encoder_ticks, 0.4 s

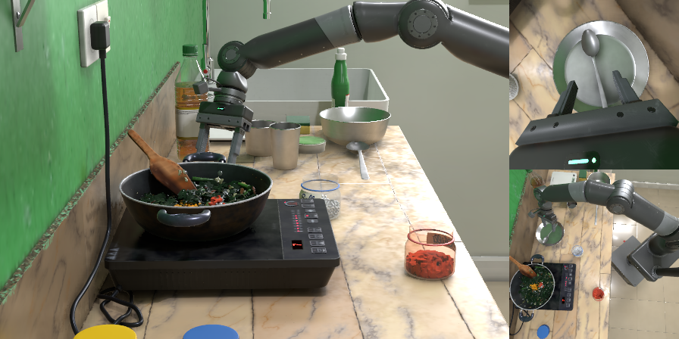R joints -33 63 1 46 29 67 93, 666 534 70, -16 45 -88, 94 34 0, 67. Camera -665 1654 559, 70 -65 -28, -68 -73 -1
1672,2762,2065,2572,2376,2808,3109,67

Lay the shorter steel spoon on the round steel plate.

1674,2649,2060,2671,2378,2822,3113,110
